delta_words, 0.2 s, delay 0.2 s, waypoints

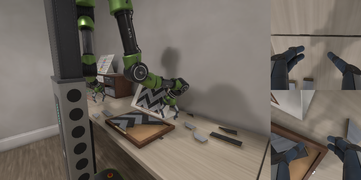R 231 373 828, 3 100 0, 95 -3 -30, 59, tips 0 -39 146, 12 38 147, -12 37 147. L -366 374 1229, -2 100 -2, 82 3 57, 59, tips 0 39 146, 12 -38 146, -12 -38 146. Base. Camera 1235, 0 21 98, 100 1 0

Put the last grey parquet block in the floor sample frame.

R right 6 cw 5 open 1t500501500i500500500m500500500 L right 0 tipaway 0 open 1t500500500 B500500501
